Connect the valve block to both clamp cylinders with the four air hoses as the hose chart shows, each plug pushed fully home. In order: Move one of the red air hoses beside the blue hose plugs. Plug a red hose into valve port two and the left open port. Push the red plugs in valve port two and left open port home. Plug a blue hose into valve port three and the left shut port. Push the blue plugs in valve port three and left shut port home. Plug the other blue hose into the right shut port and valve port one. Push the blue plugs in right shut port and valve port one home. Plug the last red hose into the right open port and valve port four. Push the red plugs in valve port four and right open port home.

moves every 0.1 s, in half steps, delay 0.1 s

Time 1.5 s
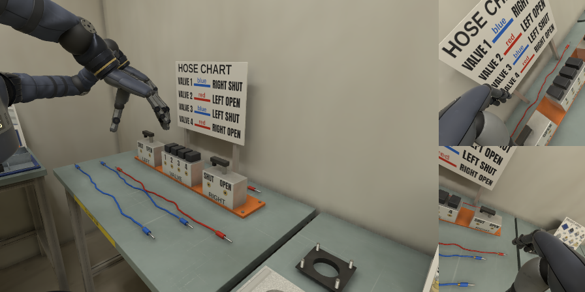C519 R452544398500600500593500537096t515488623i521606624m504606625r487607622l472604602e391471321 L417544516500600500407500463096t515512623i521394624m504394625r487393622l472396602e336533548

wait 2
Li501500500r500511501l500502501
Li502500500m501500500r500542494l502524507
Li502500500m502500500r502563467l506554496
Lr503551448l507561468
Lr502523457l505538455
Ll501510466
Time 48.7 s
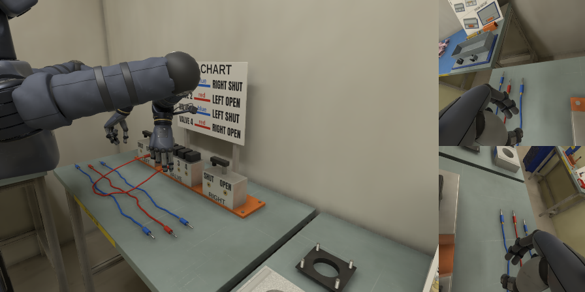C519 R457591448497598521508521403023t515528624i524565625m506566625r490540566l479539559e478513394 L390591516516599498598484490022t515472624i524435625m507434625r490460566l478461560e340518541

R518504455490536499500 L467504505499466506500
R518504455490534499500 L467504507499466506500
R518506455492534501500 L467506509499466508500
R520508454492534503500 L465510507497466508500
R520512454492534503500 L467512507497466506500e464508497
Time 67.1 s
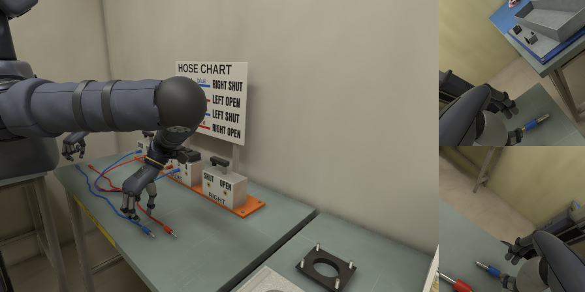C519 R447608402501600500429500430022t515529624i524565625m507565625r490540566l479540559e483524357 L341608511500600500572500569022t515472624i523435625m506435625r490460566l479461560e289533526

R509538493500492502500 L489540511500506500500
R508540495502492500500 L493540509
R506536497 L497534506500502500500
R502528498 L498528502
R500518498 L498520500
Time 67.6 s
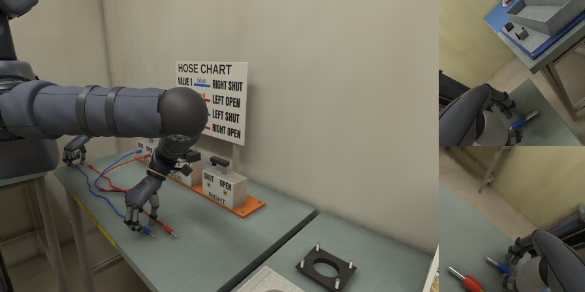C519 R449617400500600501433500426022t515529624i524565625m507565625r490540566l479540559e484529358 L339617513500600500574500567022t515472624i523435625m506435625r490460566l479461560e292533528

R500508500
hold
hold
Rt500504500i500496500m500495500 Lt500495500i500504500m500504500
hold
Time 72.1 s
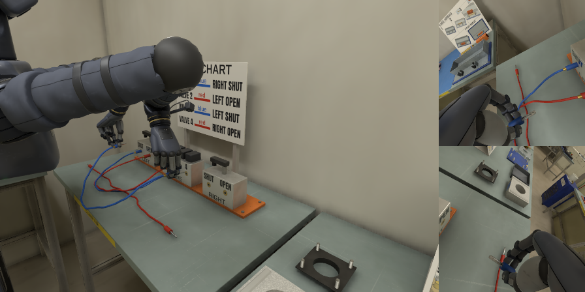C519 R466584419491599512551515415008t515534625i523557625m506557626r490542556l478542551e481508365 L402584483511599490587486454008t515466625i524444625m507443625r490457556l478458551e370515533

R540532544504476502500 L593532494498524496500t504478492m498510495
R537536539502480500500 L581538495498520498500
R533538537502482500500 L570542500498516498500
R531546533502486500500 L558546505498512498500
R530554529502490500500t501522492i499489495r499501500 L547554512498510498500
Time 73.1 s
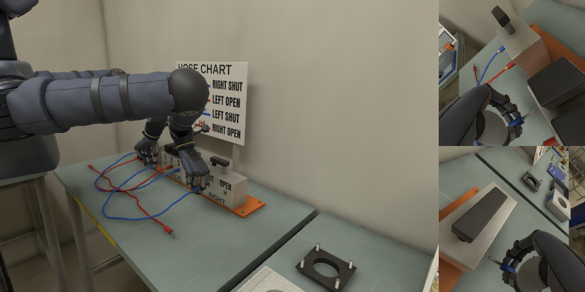C519 R482606435486598511569517430008t514534625i525556625m506557626r489543556l478542551e483521376 L432606485510598485574483435008t516467625i524444625m505443625r490457556l478458551e392525521

hold
Lt502478492
hold
L500500502
R507500507498502502500 L505498506502506496500
R513500513494504505500 L513498513506512495500
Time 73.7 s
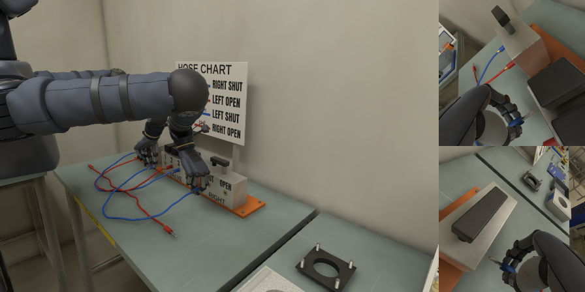C519 R482606435487598511569518430008t514534625i525556625m506557626r489543556l478542551e483521377 L432606485510598486574483435008t515466625i524444625m505443625r490457556l478458551e391525521

R513500515 L515498513504510496500
R513500513 L513500513
R511500511 L511500511
R509498511 L509500509
hold
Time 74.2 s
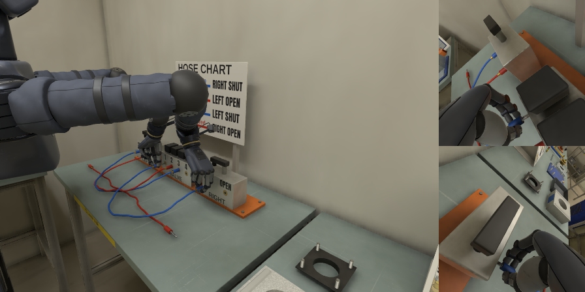C519 R485606439484598509567517428008t514534625i525556625m506557626r489543556l478542551e483522380 L436606488512598487570483430008t515466625i524444625m505443625r490457556l478458551e392524521

R502500502 L502500502
hold
hold
Rt503522492i497490496
hold
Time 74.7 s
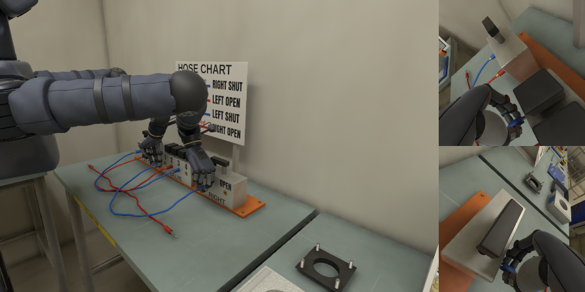C519 R486606440484598509567517428008t514534625i525556625m506557626r489543556l478542551e482522381 L437606489512598487570483430008t515466625i524444625m505443625r490457556l478458551e392524521

R504500504 L504500504
R507500507 L509500509
R511500509 L511500511
R511500511 L511500511
R511500513 L511500511
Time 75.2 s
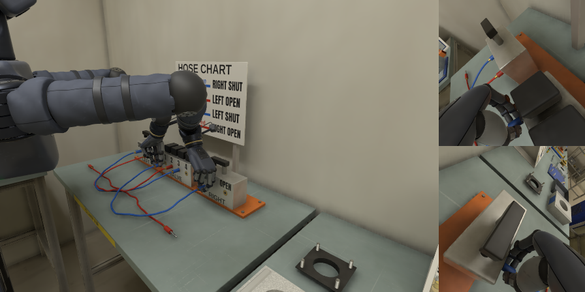C519 R487606440484598508567517428008t513534624i523556625m506557626r489543556l478542551e482522382 L437606490512598487569483430008t515466625i524444625m505443625r490457556l478458551e392525521

Rt503517495i499492497m499490495 L511500511t502484495i498509497m500507497
Rt501506498i500497499m500497498 L506500505t500494499i499503499m500502499
R500498500t500499500i500501500m500501500 L502500500t500501500i500499500m500499500
R498500500t500498500i500502500m500502500 L500500498t500502500i500498500m500498500
R498500500t500497500i500503500m500503500 L498500498t500503500i500497500m500497500
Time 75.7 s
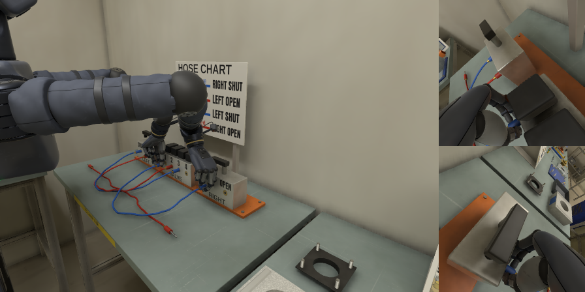C519 R488606441484598509567517428011t514532625i524558625m506558626r489543556l478542551e482522382 L438606491512598487570483430011t514468625i523442626m505442625r490457556l478458551e392524521

R492500495502506498500t500497500i500504500m500504500 L495502494500494498500t500503500i500496500m500496500
R487500491506512495500 L491502489502486498500m500497500
R485502491507512493500t501500500m500503500r500500503l500499501 L493502487502486500500t501500500i500497500r500502504l501502502
R489502493505508494500i500501500r500498506l501498505 L495502490500488500500t501499499m501499500r500501504l500501503
R494502495502504498500i500501500r500499504l500499504 Lr500502507l501502505
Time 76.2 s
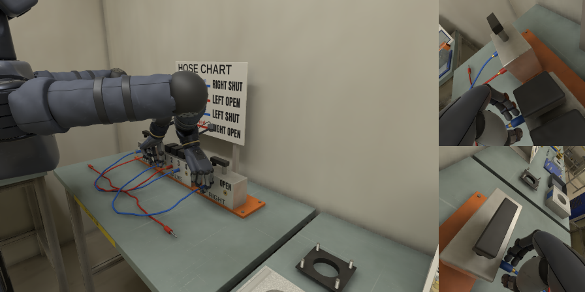C519 R485606440489598513563517424018t514529625i524562625m506563626r490543558l478541551e483522381 L437606489514599490575483436018t514471625i523438626m505438625r490458558l478459552e392525521

Rr500498505l501499506 Ll500500504
R500500500t501501500 Lr500500504l500500502
Rr501498503l501499504 Lr500500502l500500502
Rt501506500i500497501m500495500r500500503 Lt500497500i500505500m500504500r500500503l501501503
Rt500506500i500496501m500494500r500500502 Lt500496500i500506500
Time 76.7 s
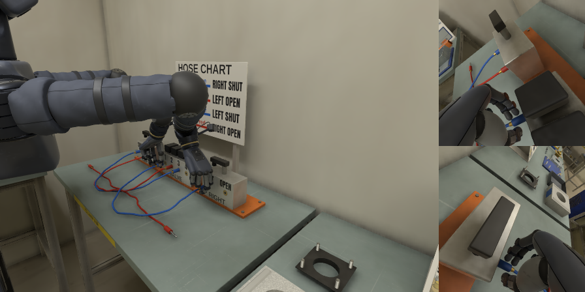C519 R485606440490598514562518423018t515530625i524563625m506563626r490540564l479539559e483523380 L437606488514598489576482438018t515470624i523437626m506437625r490459564l478460557e392525521

R500500502t500506500i500495500m500494500 Li500506499m500505500
Rt500501499i500493499m500494499 Lt500496500i500506499m500505500
R500500500t501510497i499493498m500495498 Lt500501500i500501499m500505500
Rt503528488i497485494m499487493r500500498l500501498 L502498500m500502500
R502498504t506543477i495479490m499480488r500500497l501500497 L504498502t502482494i498509497m500508496r500500498l500500499
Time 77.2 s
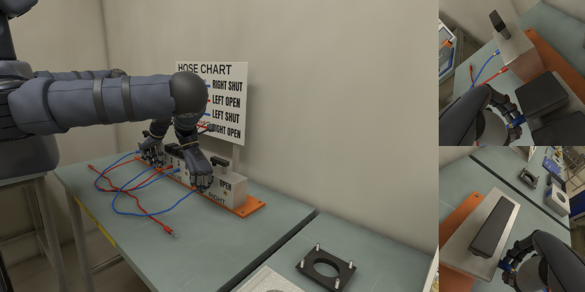C519 R485606440489598514562518423008t515534625i524558626m506557626r490540566l479539560e483523380 L437606488514598489576483438010t515468625i524442625m506444626r490459566l479461560e392525521

R505498506t507546473i495476489m499479487l501500497 L508498505t504465485i497518493m499515491r500500497l500500497
R509496511i493477489r500500497l501500497 L509498509t507455475i495524489m498521487
R513496515m500479487r500500497 L513498513r500500497l501500497
R515498517t508545473i494476488m500478487l500500498 L517500515r500500497
R518498520r500500497l500500498 L521500518t507457475i494524489m498522487r500500497l501499498
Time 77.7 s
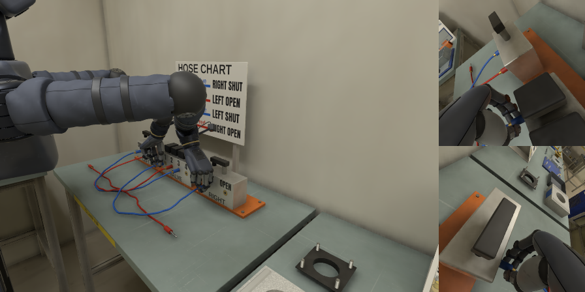C519 R485606440489598513562517423006t513537624i525558626m505557625r490540561l479539555e482523381 L437606489513598489576483438006t514464624i525443625m507444625r490460563l479461556e392526520

R522498522 L522500520t508456474i494525488r500500497l500499498
R522498524i495475488m499477486r500501497l500501498 L524500522
R524498526 L526500524m499524486r500499497l500500498
R524498526 L526500524
R518498520t510545473r500501499l500501499 L520500520i494526487r500499498l500499498
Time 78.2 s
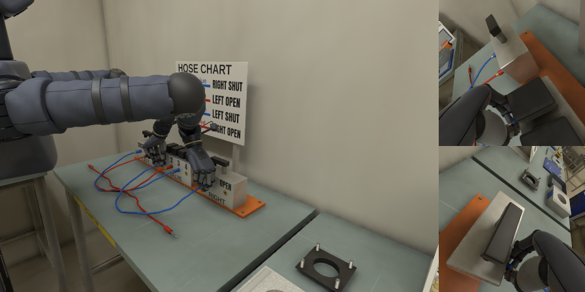C519 R488606442489598513562517423005t512537624i524558626m506557626r490541558l479540552e482523383 L440606491513599489576483438005t513464624i524443626m506443626r490459559l479460553e393526520

R515496517
Lr499499498
Rr499501499l500501499
hold
R515496515 L517500515
R509498511 L511502511
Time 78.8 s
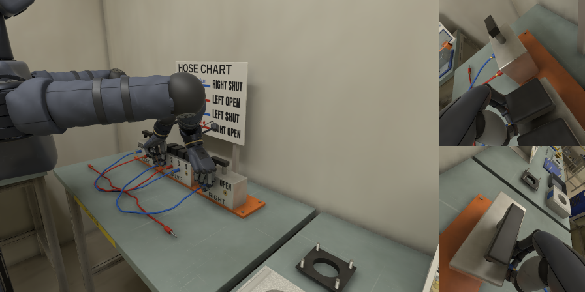C519 R488606442489598513562517423005t512537624i524558626m506557626r490542556l478542551e482524384 L440606491513599489576483438005t513464624i525443626m506444626r490458556l478459551e393526520

R504500504 L504502504
R498500498e501490494 L498502498
R494500495 L494502495
R494500495 L494500495
R494500495 L496500496
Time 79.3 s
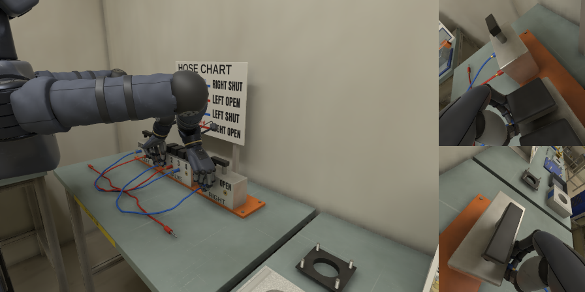C519 R487606442490598514562518423005t513537624i525558626m507557626r490542556l478542551e482522382 L439606491514598489577482438005t514464624i526444626m506444626r490458556l478459551e392525521

L496500496
hold
Rt508544474r500501500 Lt507456475i493524489r500499500l500499500
R498500500500500500500t506534483i496482492m498484491r500500501l500499501 L500500500500500500500t505466483i495518492m499516490r500500501l500500501
R500500502t503511495i498496497m499498497r500499506l501498505 L502500502t502489496i498504497m500502497r500501503l500501503
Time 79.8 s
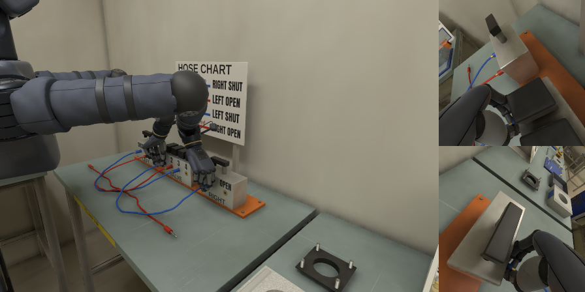C519 R487606442490598515562518423005t514537624i525558626m506557626r490542556l478542551e482522382 L439606491514598490576482438005t514464624i525443626m506444626r490458556l478458551e392525521

R500498502t502494500i499506499m501507499 Lt501505500i499493499m501492499r500502508l500501505
Rt502491500i499508500m504509500r500499508 Lt502508501i498491500m503490500r500501505l500501504
R500496500t502490501i499507500m502508501l500500502 L498496502t502509501i499492500m502491500
R500492498t500494500i499504500m501504500r500499503l500500502 L498492502t501505500i499496500m501496500r500500502l500500502
R501478494t500499500i499500500m501500500 L494478499t500501500i499499500m501500500r500501503l501500502
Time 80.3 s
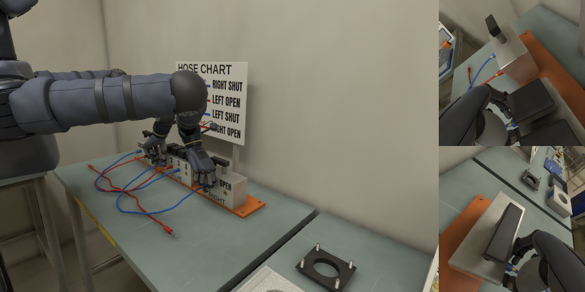C519 R487606442490598515562518423023t516528624i524566625m506566625r490541565l478540557e482522382 L439606491514598490576482438023t515472625i525434625m506434625r490459563l478460556e392525521

R499464490i500499500m500499500l500500502 L490464499i499501500m500501500r500500502e494474503
R494450481500500498500 L482450494502500502500r500500502e490466505
R486444473498502498500 L471444489502498502500l500501501e485464507
R479448464494512497500 L450448494504486504500
R473460460494524497500l501499501 L434460500503476506500
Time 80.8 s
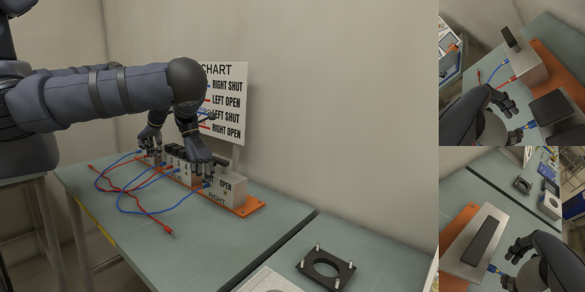C519 R486594437491599514561516422023t515528624i524566625m506566625r490540566l478540559e482516377 L434594490513599491578484439023t515472625i523435625m507434625r490460566l478461559e389518522

R473476464494532497500 L429476510502470504500l501500501
R477488468494534497500 L429490514502466504500
R478496472496534498500 L432496516501464506500
R480500474496534500500 L434498518501464506500
R480502472496534502500 L436502519500466504500
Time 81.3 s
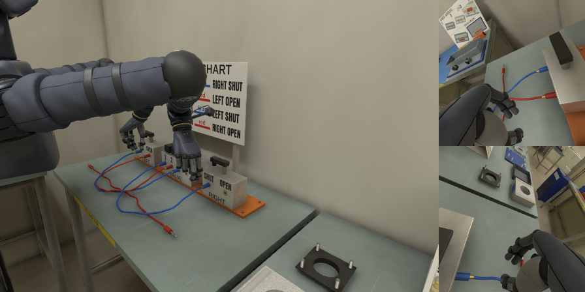C519 R479589427498599511532511406023t515528624i524566625m506566625r490540566l479539560e482514373 L413589494511599498594489468023t515472625i523435625m507434625r490460566l479461560e375515531

R480504474496536500500 L436504519500466504500
R482504476496536500500 L436504519500464504500
R482504476496534500500e501502490 L438504519500464504500
R482504474496534502500e501500490 L438506519500466504500e434502518
R482506474496534502500 L438506519500466504500
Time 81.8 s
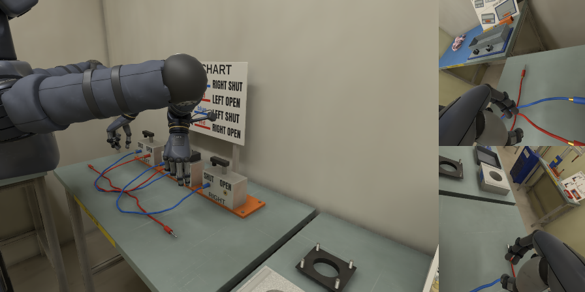C519 R474590421501600508503508400023t515528624i524566625m506566625r490540566l479539560e483515371 L397590498508600500600492498023t515472625i523435625m507434625r490460566l479461560e361517537

R482506476496534502500 L438506519500466504500
R482508476496534502500 L438508519500466504500
R482510476498534502500 L438510521500466504500
R480512474498536502500 L438512521498466504500
R480516474496536502500 L438514519498466504500
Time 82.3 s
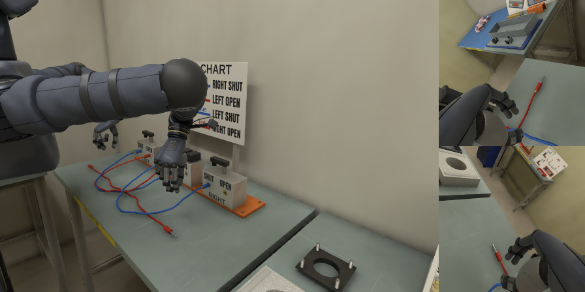C519 R469593414502600505470505405023t515528624i524566625m506566625r490540566l479539560e483517366 L380593504505600502595495530023t515472625i523435625m507434625r490460566l479461560e340519541

R482518474496534502500 L438518519500464504500
R482522476498534502500 L438524519500464504500
R484528477498534502500 L438528519498466504500
R484538477498532502500 L442536517498468504500
R486546479498528502500 L448544516498472502500
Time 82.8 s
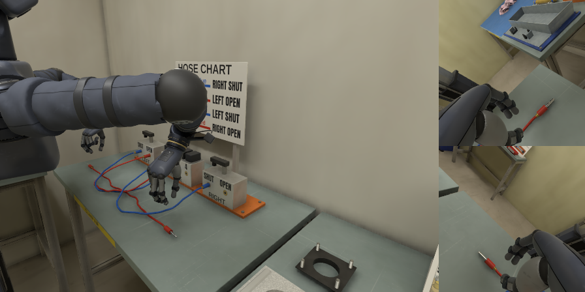C519 R464599407502600501440502420023t515528624i524566625m506566625r490540566l479539560e483521359 L363599509501600501580498560023t515472625i523435625m507434625r490460566l479461560e316526539

R489544485500520502500e499520486 L463544513500480502500
R495538492500514502500e500514498 L477538508500488502500
R498522496 L490522505500494502500
L498506502500498500500
hold
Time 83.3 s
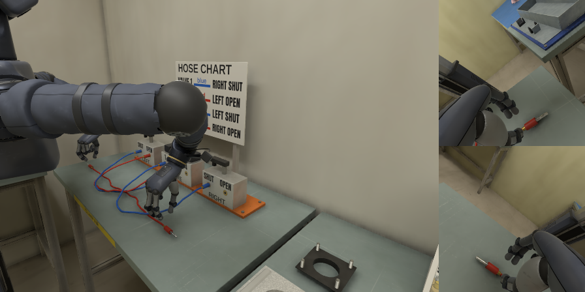C519 R462608404500600500429500429023t515528624i524566625m506566625r490540566l479539560e483526356 L356608512500600500571500570023t515472625i523435625m507434625r490460566l479461560e306530535

hold
R505516492500504500500 L494518505
R511534485500506500500 L489536511500498500500
R511540485502504500500 L489542509
R507536491502502500500 L494536505
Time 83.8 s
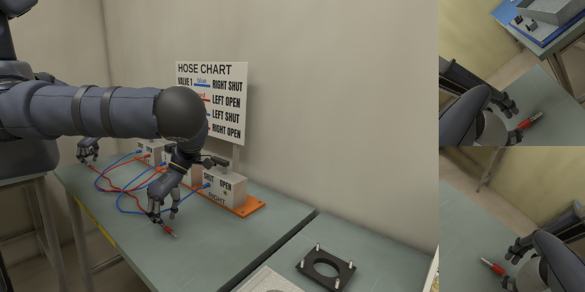C519 R463613402500600500428500431023t515528624i524566625m506566625r490540566l479539560e483528355 L354613513500600500570500571023t515472625i523435625m507434625r490460566l479461560e306530535

R502532496500502500500 L496530504e506512501
R500526498 L498524502e502510500
R500514500 L500514500e502508500
Le502504500
hold
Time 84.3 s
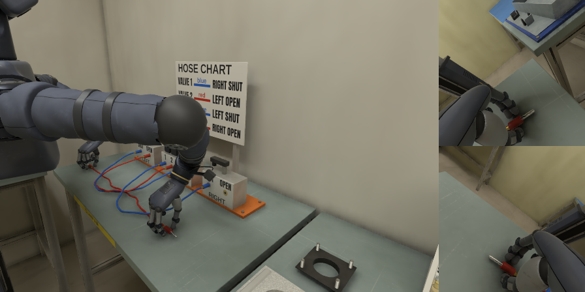C519 R464619401500600500427500432022t516528624i524566625m506566625r490540566l479539560e483532355 L353620514500600500570500571022t516472624i523435625m507434625r490460566l479461560e307533536

Rt499503500i500496500m500496500 Lt499496500i500504500m500504500
Rt499504500m500495500 Lt499495500
Ri500495500m500495500 Li500505500m500505500
Rt500504500i500495500m500495500 Lt499494500i500505500m500505500
Rt500504500i500495500m500495500 L498504498t499494499i500505500m500505500
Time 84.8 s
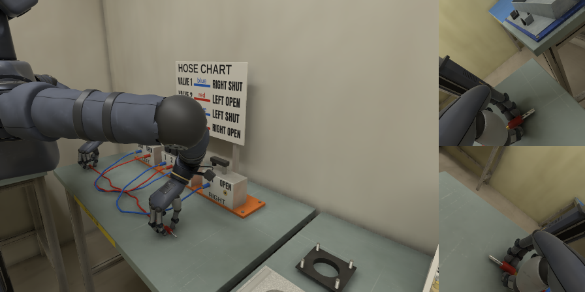C519 R464619401500600500427500432015t515531624i524561625m506560625r490540566l479539560e483532355 L354619514500600501570499571016t516470625i523439625m507439625r490460566l479461560e307533536

Rt500504500i500495500m500495500 Lt499493499i500505500m500505500
Rt500499500m500500499 Lt500497499m500505500
R500502500t501508498i499497499m500496498l500500499 Lt500493498i500502499m500502499r500500499
Rt502517494i498494497m499493496r500500497l500500497 Lt501484495i499505497m499505497r500500497l500500498
Rt503523492i498491496m499490496l501500497 Lt502476491i498508496m499507495
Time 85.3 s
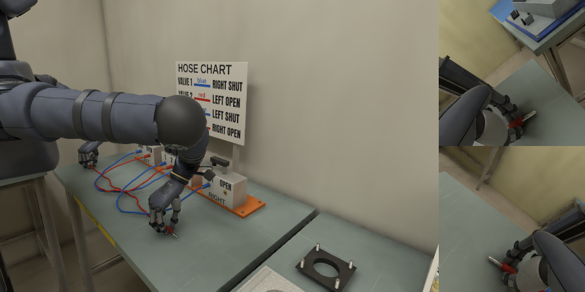C519 R464619401500600500427500432010t515532625i524557626m507557625r490540566l479539559e483532355 L353619514500600501570499571010t515469625i524443625m507443625r490460566l479461560e307533536

Rr500500497l501501497 Lt502476491i498510496m499509495r500500497l501500497
Ri498489496r500500497l501501498 Lt502478492r500500497
Rm500490495l501501498 Lr500500497l501499498
Rt502520492r500500497l500500498 Lr500500497l500500498
Lr500500497l500500498
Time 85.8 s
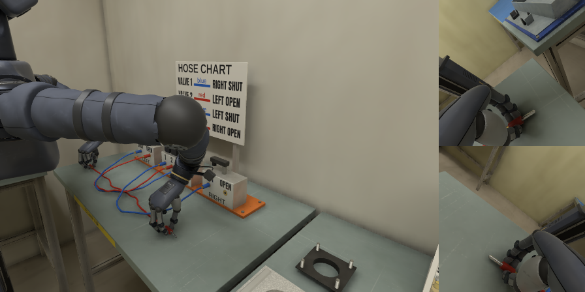C519 R464619401500600500427500432008t515534624i523557625m507557625r490540561l479540555e483532355 L353620514500600501570499571008t515466624i524443625m506443625r490460561l479460556e307533536

R500498500r500501497l500500498 L498500498
R496488500 L498486496r500499497l500499498
R492472499 L501466494500500500500
R490456501502498500500r500501498l500501498 L511442487502502498500
R489444507502494498500 L522428478502506500500r500499498l500499498
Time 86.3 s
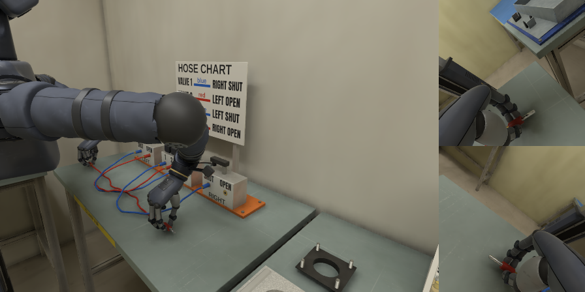C519 R463614402500600501427501431008t515534624i523557625m507557625r490541557l478540552e483529353 L354612512501600501571499571008t515466624i524443625m506443625r490459558l478459553e304532535

R491438511502488498500 L535422469500512500500
R495438514504482496500r500502499l500501500 L543426462500518500500
R499444508506474495500e498464502 L548434456500524500500r499498499e567474520
R502448500506470495500 L548444454500530498500
R503452494508466495500 L546452454500532498500
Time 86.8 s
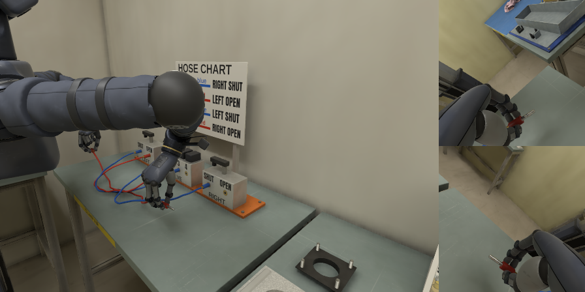C519 R462599404503600505440506420008t515534624i523557625m507557625r490543556l478542551e482522353 L364595503501600502581498558008t515466624i524443625m506443625r490458556l478459551e313528538

R505458492510466495500 L542460455500532500500
R505462490510466495500 L538466457498534500500
R505462490508466497500 L538470459498534498500
R505464488510466497500 L538472459500532498500
R507468489510466497500 L536474459500532498500
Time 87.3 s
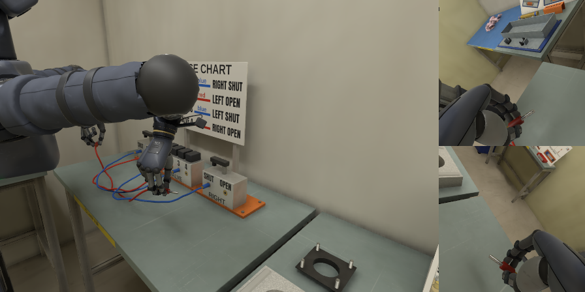C519 R463588402504599516469516406008t515534624i523557625m507557625r490543556l478542551e481516347 L375585491503600501595497530008t515466624i524443625m506443625r490457556l478458551e337522541

R509470489510466497500 L538476459498532498500e581472487
R511472491510466499500e487488467 L542478459498534498500e584474481
R513476493510466501500 L546482460498534498500t503481493i497511495e586484477
R514480495510466501500 L551486462498532498500t501489496i499506498e585486471
R518484500510466501500 L555490463498532498500t499507504i501498502m500497504r501503510l501502509
